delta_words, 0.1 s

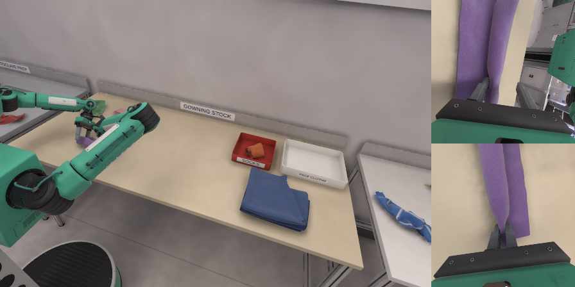R -539 875 990, -13 96 26, 31 -21 93, 11. L -719 854 1047, -4 64 -77, -21 -76 -62, 62. Base. Camera 901, 4 62 78, 100 -7 0

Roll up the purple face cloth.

R right 1 down 1 tipnear 1 close 4 L right 4 up 1 away 10 tipaway 4 tipright 1 B500500500
